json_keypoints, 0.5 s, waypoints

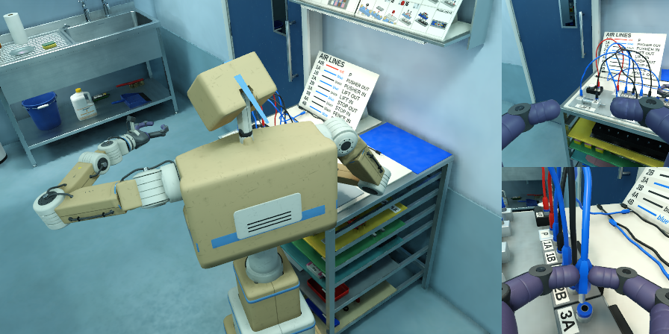R 531 -361 106, 97 -10 -22, -11 -99 0, 6, tips 0 -13 130, 0 10 131. L 479 203 378, 64 -76 -9, -77 -64 0, 40, tips 0 28 130, 0 -28 131. Base. Camera -987 252 1157, 79 -20 -58, -31 -94 -10
{"right": {"points": [414.8, -349.2, 133.2, 532.5, -348.7, 106.5, 529.8, -374.2, 106.5], "thumb": [0.0, -12.6, 129.6], "index": [0.0, 9.6, 130.7]}, "left": {"points": [402.0, 294.3, 388.4, 455.7, 183.4, 377.7, 501.6, 221.7, 377.6], "thumb": [0.0, 28.3, 130.1], "index": [0.0, -28.1, 130.8]}, "base": [0.0, 0.0, 0.000]}

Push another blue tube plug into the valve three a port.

{"right": {"points": [415.9, -350.3, 125.7, 533.3, -352.7, 99.0, 531.2, -372.6, 99.0], "thumb": [0.0, -1.5, 122.7], "index": [0.0, -8.9, 118.1]}, "left": {"points": [402.0, 294.2, 388.3, 455.5, 183.2, 377.6, 501.6, 221.7, 377.6], "thumb": [0.0, 28.7, 130.3], "index": [0.0, -28.2, 130.7]}}
